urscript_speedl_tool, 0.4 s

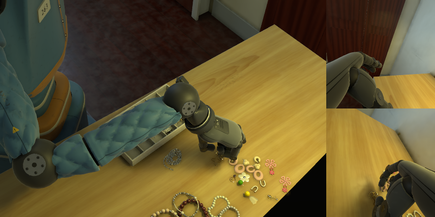R 164 837 565, 0 100 0, 100 0 -3, 11, tips 18 27 107, 26 65 109, 6 44 75, -13 40 67. L 119 591 989, 49 63 -60, -78 2 -62, 96, tips 17 13 122, 29 -106 124, 6 -107 125, -18 -107 121. Camera 866, 3 77 64, 100 -4 0

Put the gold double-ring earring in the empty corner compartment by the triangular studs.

speedl(in_tool([0.006, 0.006, 0.056, -0.01, 0.00, 0.01]), a=5) # right
rq_move(225) # right
set_thumb([0.000, 0.000, 0.000]) # right
set_index([0.000, 0.000, 0.000]) # right
set_middle([0.000, 0.000, 0.000]) # right
set_ring([0.000, 0.000, 0.000]) # right
speedl(in_tool([0.000, 0.000, 0.000, 0.00, 0.00, 0.00]), a=5) # left
rq_move(0) # left
set_thumb([0.000, 0.000, 0.000]) # left
set_index([0.000, 0.000, 0.000]) # left
set_middle([0.000, 0.000, 0.000]) # left
set_ring([0.000, 0.000, 0.000]) # left
